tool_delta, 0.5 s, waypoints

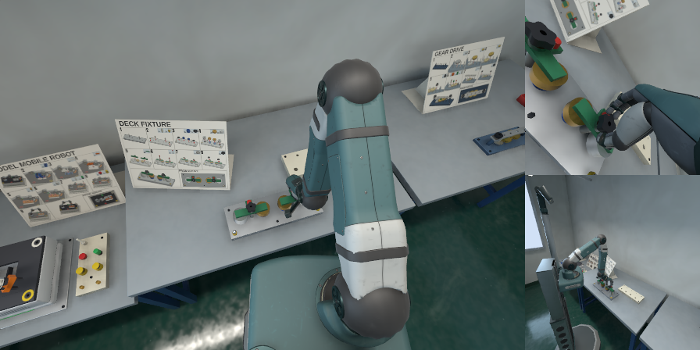R 128 836 439, 20 98 9, -39 -1 92, 39, tips 16 19 124, 23 73 125, 6 73 125. Base. Head 2 58. Camera 947, 0 85 53, 100 0 0

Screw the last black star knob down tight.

R499500500501507510486t499505500i501493500m500492500 B500500500 E500499
